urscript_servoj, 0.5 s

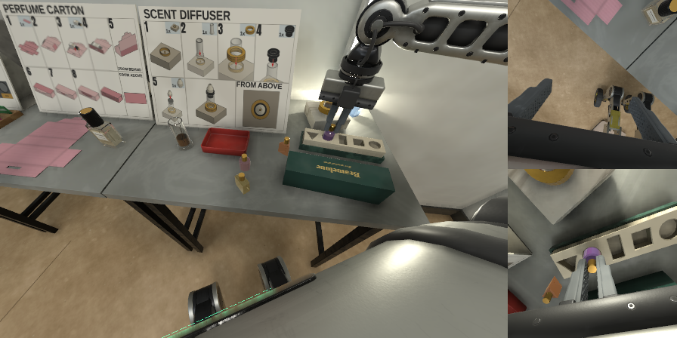R joints 123 74 -118 115 -80 90 -99, 377 -338 74, 0 0 -100, -67 -74 0, 13. L joints -26 132 37 82 126 -98 17, 432 367 255, 0 0 -100, 0 -100 0, 110. Torso joints 239. Base. Head -20 52. Camera 111 -26 346, 58 -21 -78, -34 -94 0
servoj([2.1429, 1.2881, -2.0548, 2.0030, -1.4048, 1.5657, -1.7323]) # right
rq_move(225) # right
servoj([-0.4566, 2.3007, 0.6492, 1.4298, 2.2022, -1.7076, 0.3024]) # left
rq_move(0) # left
set_torso([0.239])
set_base([0.000, 0.000, 0.0000])
set_head([-0.3483, 0.8994])

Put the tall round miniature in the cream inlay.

servoj([2.1330, 1.2871, -2.0573, 2.0007, -1.4081, 1.5587, -1.7383]) # right
rq_move(234) # right
set_base([0.000, 0.000, 0.0004])
set_head([-0.3458, 0.8991])
